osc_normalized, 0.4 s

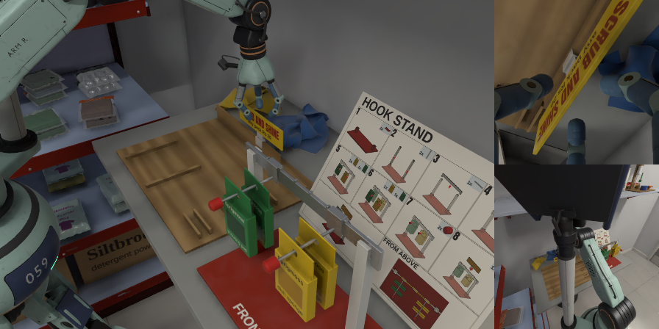R 402 484 142, 6 6 -100, 69 71 8, 48, tips 0 -32 147, 27 16 146, -27 16 146. Base. Camera 641 -471 672, -23 78 -58, 97 25 -4

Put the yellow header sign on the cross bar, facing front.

[-0.009, -0.005, -0.193, 0.000, 0.000, 0.000, 0.33, 0.000, 0.000, 0.000, 0.000, 0.000, 0.000, 0.000, 0.000, 0.000, 0.000, 0.000, 0.000]
